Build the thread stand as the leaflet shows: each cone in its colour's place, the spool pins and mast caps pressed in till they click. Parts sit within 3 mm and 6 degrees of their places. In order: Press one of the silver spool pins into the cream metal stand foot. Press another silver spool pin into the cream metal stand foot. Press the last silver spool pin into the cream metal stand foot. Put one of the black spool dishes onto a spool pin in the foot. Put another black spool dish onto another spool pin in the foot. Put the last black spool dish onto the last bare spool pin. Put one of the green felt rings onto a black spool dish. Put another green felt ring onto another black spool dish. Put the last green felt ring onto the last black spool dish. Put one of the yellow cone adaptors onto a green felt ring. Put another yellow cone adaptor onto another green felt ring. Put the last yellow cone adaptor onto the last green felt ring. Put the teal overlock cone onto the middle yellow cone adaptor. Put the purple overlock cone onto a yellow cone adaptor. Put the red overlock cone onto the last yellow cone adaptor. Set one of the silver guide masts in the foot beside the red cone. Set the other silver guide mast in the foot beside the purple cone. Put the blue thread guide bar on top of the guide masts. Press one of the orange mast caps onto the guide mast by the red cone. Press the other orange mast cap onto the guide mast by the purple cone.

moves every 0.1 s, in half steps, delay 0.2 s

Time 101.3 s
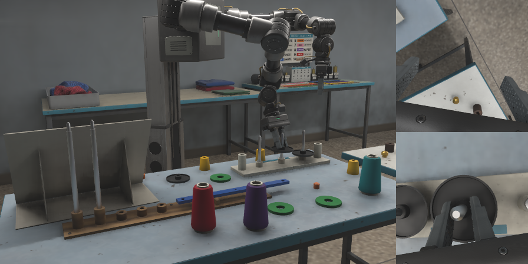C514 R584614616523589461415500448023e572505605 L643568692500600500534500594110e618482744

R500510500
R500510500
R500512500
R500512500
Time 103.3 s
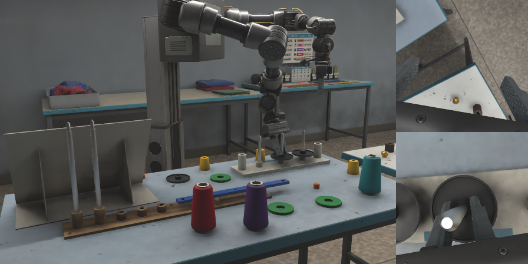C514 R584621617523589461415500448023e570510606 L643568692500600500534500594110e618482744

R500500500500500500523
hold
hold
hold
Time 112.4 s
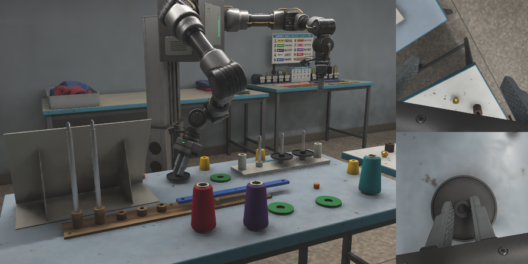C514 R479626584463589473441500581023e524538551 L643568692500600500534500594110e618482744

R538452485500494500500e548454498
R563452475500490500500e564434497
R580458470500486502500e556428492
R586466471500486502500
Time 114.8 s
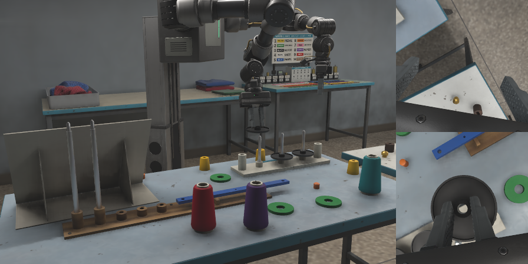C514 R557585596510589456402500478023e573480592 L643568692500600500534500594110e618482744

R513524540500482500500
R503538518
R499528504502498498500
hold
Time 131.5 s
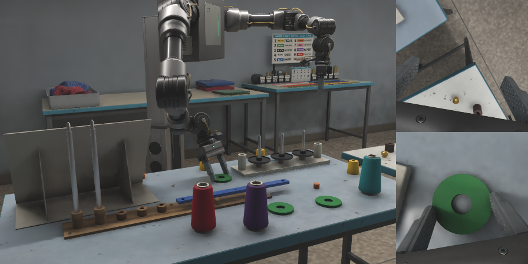C514 R520632583536589472437501422071e480547543 L643568692500600500534500594110e618482744

R500494500 L500496500
R500482500e500484502 L500482500e500482500
R500466500e500466502 L500464500e500466500
R500454502e500458502 L500452500e500454500
R498450502e500460502 L498452500e500454500
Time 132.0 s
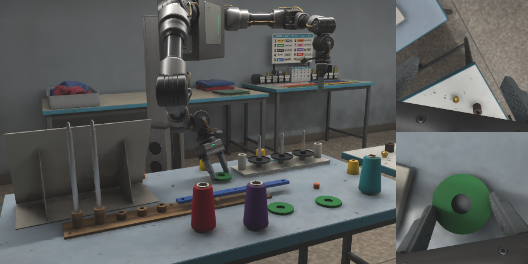C514 R520628583536589472437501422071e480543543 L643564692500600500534500594110e618478744

R498456500e500460502 L498456500e500458500
R500468500e500460500 L500468500e500464500
R502484500e500474500 L500484500
Re500490500 L500498500
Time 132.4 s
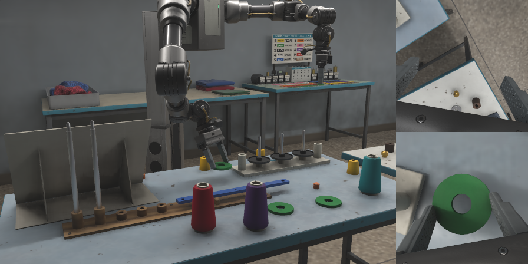C514 R520618583536589472437501422071e480534544 L642555692500600500534500594110e618469744

hold
hold
hold
R507494491
R517490479500504500500
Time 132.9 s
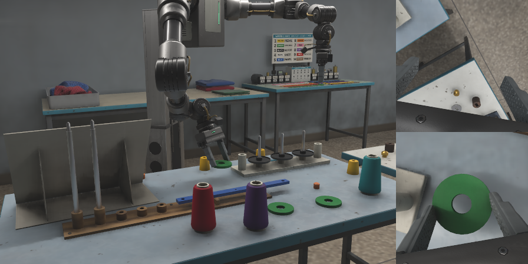C514 R520618583536589472437501422071e480533544 L643554692500600500534500594110e618468744

R531488466500506500500
R539486455500506500500
R540482448500508500500
R538480449502508502500
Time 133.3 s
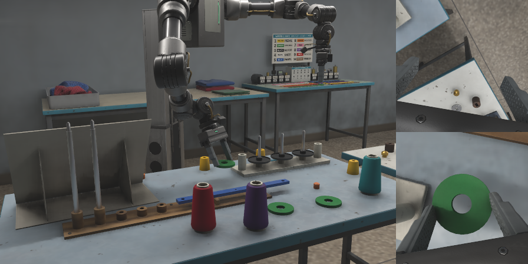C514 R525616578535589470435500424071e480527538 L642554692500600500534500594110e618468744

R536478449502508502500
R532478450500508502500
R527484459500506500500
R519490470500504500500
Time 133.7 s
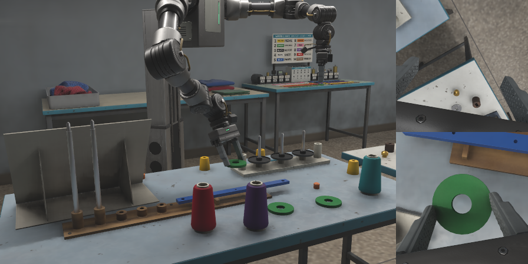C514 R533612567533589468430501428071e476519532 L642554692500600500534500594110e618468744

R509494484
R503498495
hold
hold
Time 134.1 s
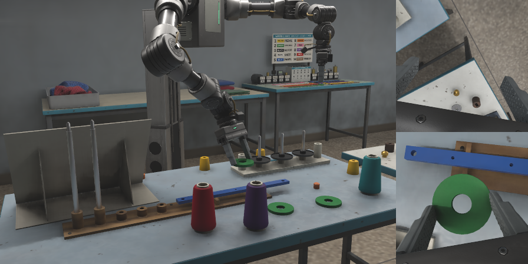C514 R537610561532589468428501430071e475518532 L643554692500600500534500594110e618468744

R513490506500502500500
R528478509500504500500
R539472512500504502500
R543470515500506502500
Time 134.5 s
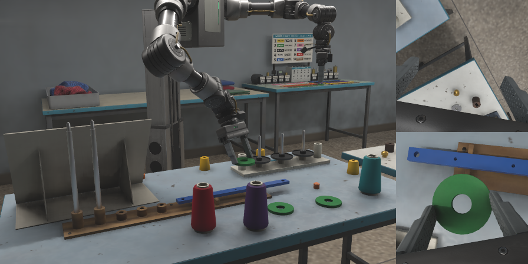C514 R540608562532589467427501431071e477519532 L642554692500600500534500594110e618468744

R541468513
R530476509500506500500
R521486504
R517490505
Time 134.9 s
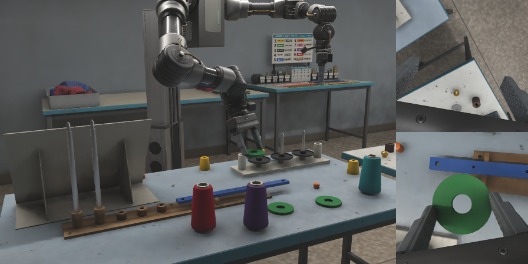C514 R549601565530589467425501434071e483528539 L643554692500600500534500594110e618468744

R517490507498502500500e542516519
R523488516500502500500e577486499
R520488511e605444474
R514490502500502502500e602430470
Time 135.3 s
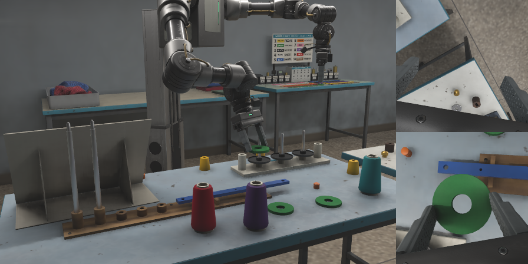C514 R552599567531589466424502435071e493530542 L642554692500600500534500594110e618468744

R512490498501504504500e584440483
R516486509500504502500e599438499
R519480517500506502500e622424511
R523476518500506502500e621422522
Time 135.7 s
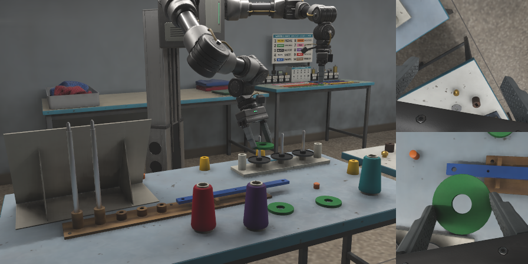C514 R556596568530589466423501436071e514516538 L643554692500600500534500594110e618468744

R526472522498506502500e611428534
R526474544500508502500e627430565
R524472567500510502500e646426603
R511478577498512502500e636440627
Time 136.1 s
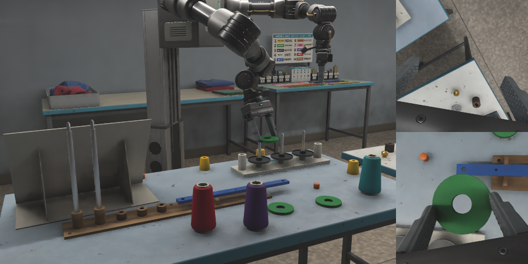C514 R561591574528589465420501440071e539500546 L643554692500600500534500594110e618468744

R496486584498510502500e611456637
R483492588500510502500e588468645
R479496587500510500500e573470652
R480504583500508500500e552478647
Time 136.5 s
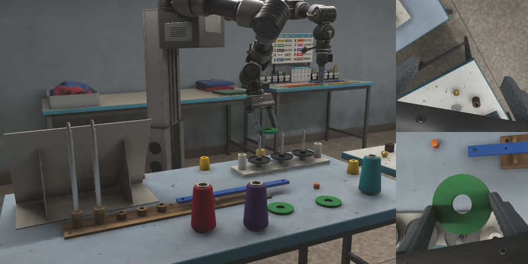C514 R562587592525589462415501447071e564490574 L643555692500600500534500594110e618468744

R485512576500508502500e529496623
R490526550e510516569
R495538519
R500530500
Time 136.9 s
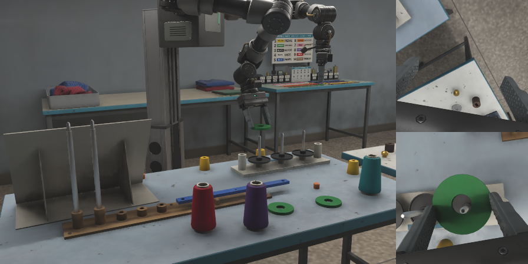C514 R559591607522589460413500451071e571489599 L643555693500600500534500594110e618469744

hold
hold
hold
hold
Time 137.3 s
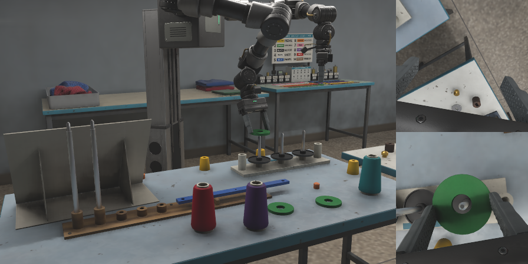C514 R559594606522589461413500451071e571492598 L642554692500600500534500594110e618468744

hold
hold
hold
R498506502
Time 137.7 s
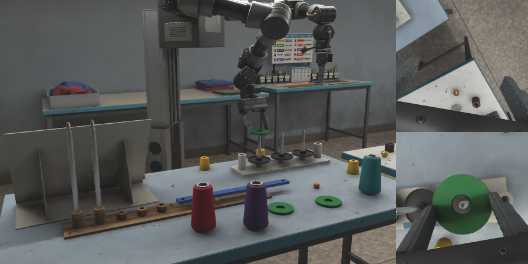C514 R559594607522589461413500451071e571492598 L643554692500600500534500594110e618468744

R499512506
R501518508
R501526506
R499534504
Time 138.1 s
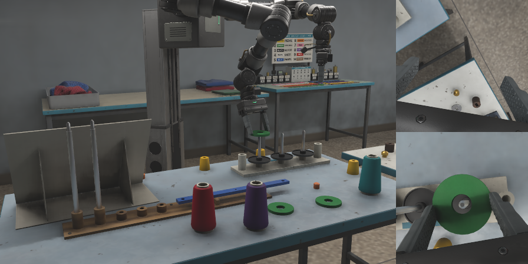C514 R559596608522589461413500451071e570494599 L642554692500600500534500594110e618468744

R498538500
R496542501
R498544500
R500542500e483538493
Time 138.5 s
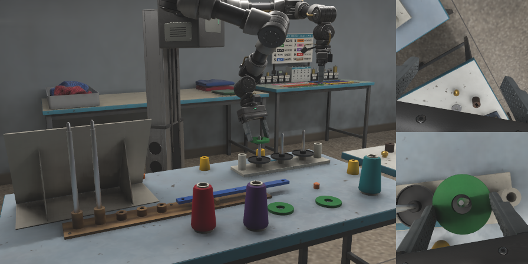C514 R558606608522589461413500451071e568501599 L643554692500600500534500594110e618468744

R500540502e477542486
R500534500e482534489
R500528500e487524496
R500522500e489520494
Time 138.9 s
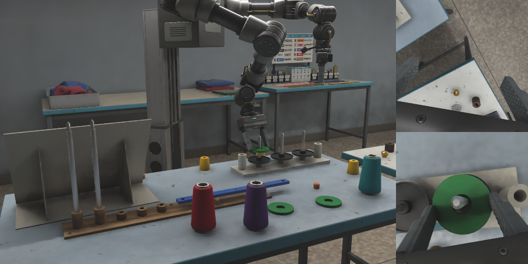C514 R559614608522589461413500451071e564509597 L643555692500600500534500594110e618468744

R498516500e488518492
R498508500e491512493
R500502500
hold
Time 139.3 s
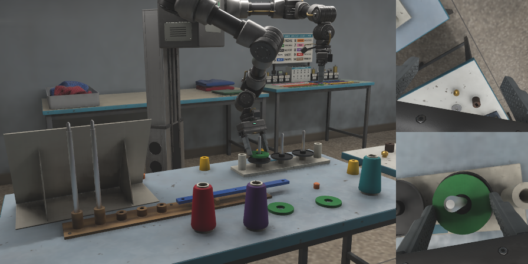C514 R558617608522589461413500451071e562512596 L643554692500600500534500594110e618468744

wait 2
R500500498
R499500496
hold
R500502498e495508493
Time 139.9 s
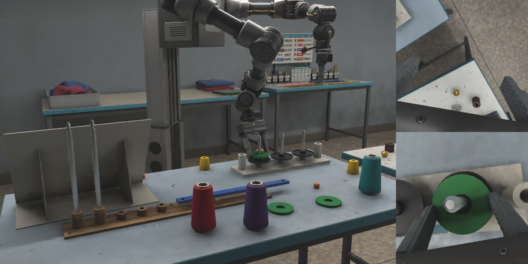C514 R558617608522589461413500451071e562512595 L643554692500600500534500594110e618468744

R500504498e490514490
R498504498e490514490
R500504500e491510493
R500504500e493508497
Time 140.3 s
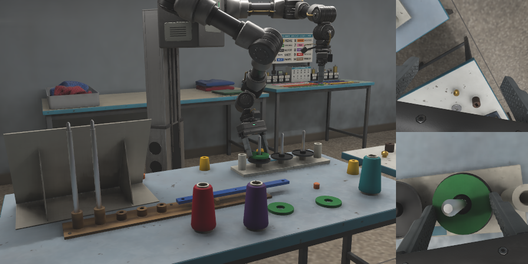C514 R558618608522589461413500451071e560514593 L643554692500600500534500594110e618468744

R500504500
R500504502
R500504502
R498506502
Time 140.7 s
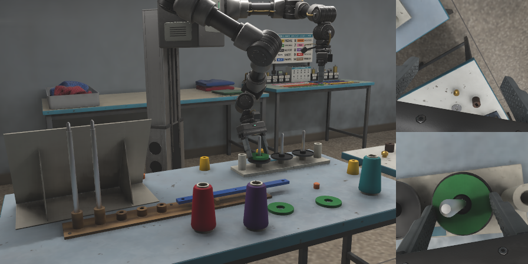C514 R558618607522589461413500451071e560515593 L643554692500600500534500594110e618468744

R498506500
R500504500
R502504498
R500504498
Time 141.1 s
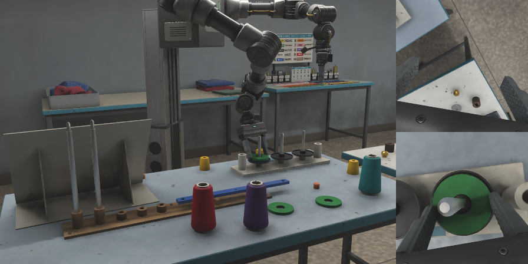C514 R558620608522589461413500451071e559516593 L643554692500600500534500594110e618468744

hold
R500500500
hold
hold
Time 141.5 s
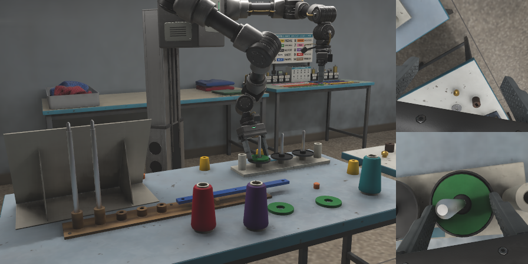C514 R558620608522589461413500451071e559516593 L643554692500600500534500594110e618468744

R500500500500500500514
hold
hold
hold
hold
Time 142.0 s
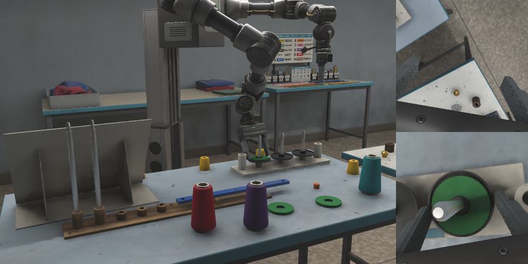C514 R558620607522589461413500451085e559516593 L642554692500600500534500594110e618468744

hold
hold
R498480500
R498456498
R501432496e524456498
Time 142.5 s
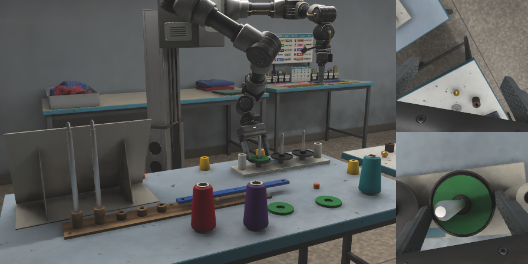C514 R558620608522589461413500451085e559515593 L643554692500600500534500594110e618468744

R502416498e540428518
R500408502e550408540
R498410500e545402547
R501422480498498500500e532410521
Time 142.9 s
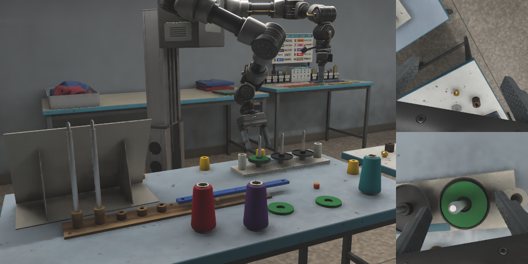C514 R558604607523589461413501451085e567501595 L643554692500600500534500594110e618468744

R504436453e514426477
R505466424498496500500e498452429
R506490406500494500500e475478391
R503504400500494500500e461492371
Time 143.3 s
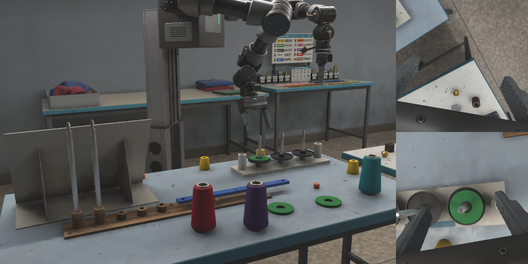C514 R559589601523589461414501450085e571485591 L643554693500600500534500594110e618468744

R503504402500492500500e441500360
R504500408500492500500e422502353
R504500408500492500500e399506351
R506502406500492500500e378512357
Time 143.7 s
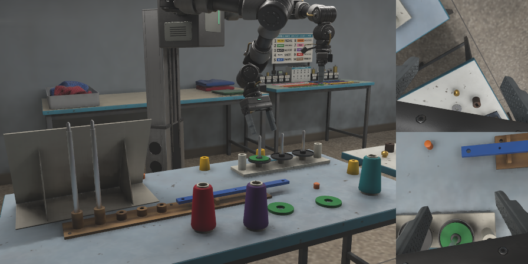C514 R560589578525589462417500445085e559485562 L643554692500600500534500594110e618468744

R508504403500494500500e364516371
R508504403500494498500e362514394
R506502406500492498500e376502418
R506504408500490500500e386498437
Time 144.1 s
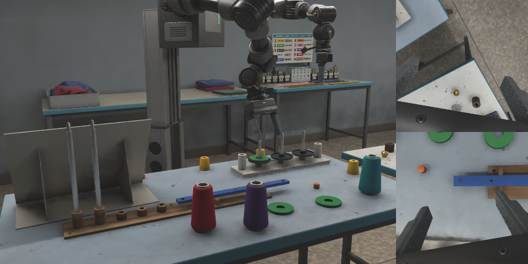C514 R562590560526589463419500441085e531487535 L643554692500600500534500594110e618468744

R507508410502492500500
R504516408502492498500
R500528409500492498500
R499542415
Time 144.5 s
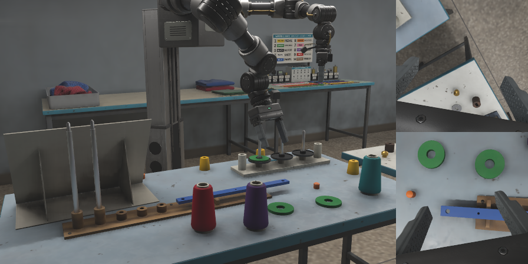C514 R563591539528589465422500437085e511486524 L642554692500600500534500594110e618468744

R501556425
R500570441502498500500e489546508
R498580456
R500584465
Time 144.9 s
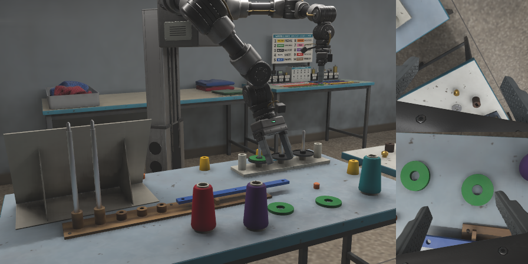C514 R563601520529589465424499435085e505492524 L642554692500600500534500594110e618468744

R503584473
R502574487
R500554500
R499530508
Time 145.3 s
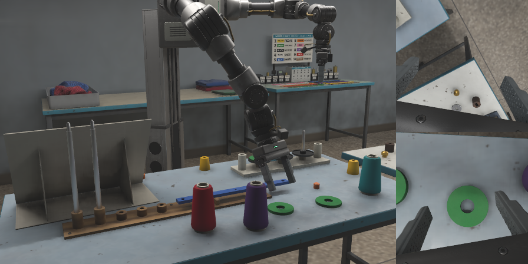C514 R562619512530589466425500434085e509504529 L642554692500600500534500594110e618468744

R501510506
hold
hold
hold
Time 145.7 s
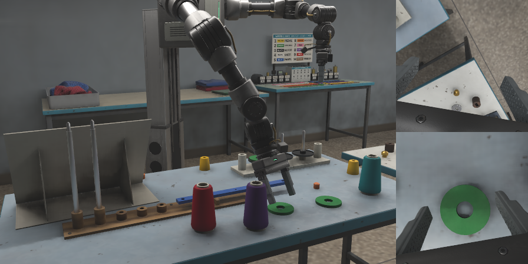C514 R562624513530589466425500434085e510507531 L643554692500600500534500594110e618468744

R500504502500500500509
R500508502
R498510502
R499510504
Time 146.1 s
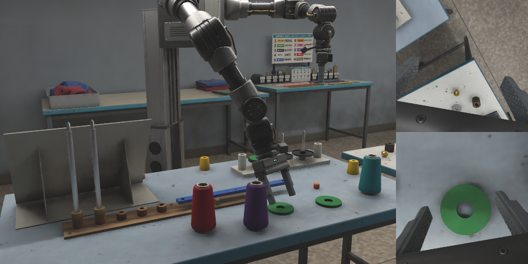C514 R562625513530589466425500434085e510508532 L643554692500600500534500594110e618468744

R500510502
R500512502
R500512500
R500510500
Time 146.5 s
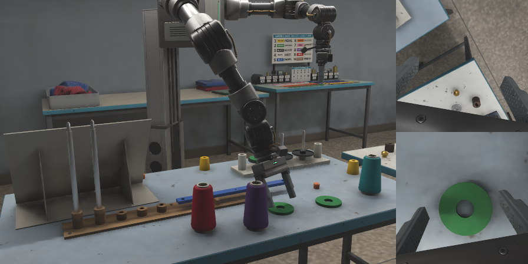C514 R562628513530589466425500434094e511510533 L642554692500600500534500594110e618468744

R500508498
R500508500
R500510502
R502510500
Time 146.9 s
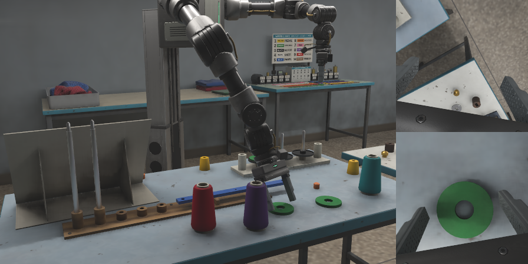C514 R562630513530589466425500434094e511512534 L643554692500600500534500594110e618468744

R502508500
R500506502
hold
R500502500
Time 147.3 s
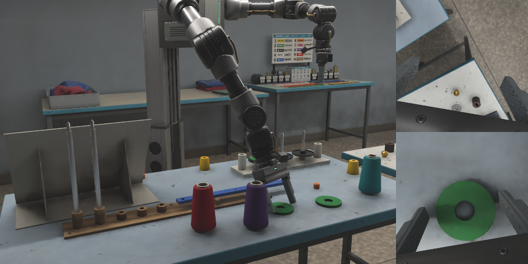C514 R563632513530589466425500434094e512513535 L643554692500600500534500594110e618468744

R500502500
R500504500
R500504500
R500500500
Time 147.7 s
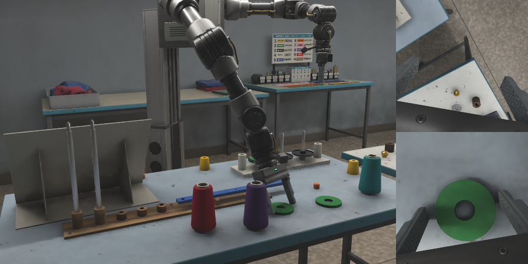C514 R563632513530589466425500434094e512514536 L642554692500600500534500594110e618468744

hold
hold
hold
hold
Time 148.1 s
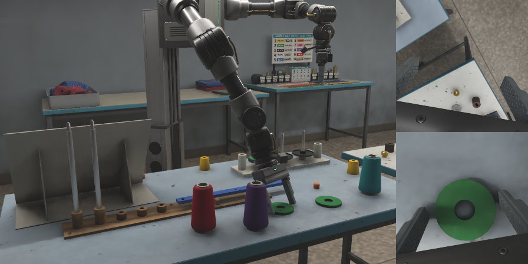C514 R563632513530589466425500434094e512514536 L643554692500600500534500594110e618468744

R500500500
hold
R500498500
R500496500
hold
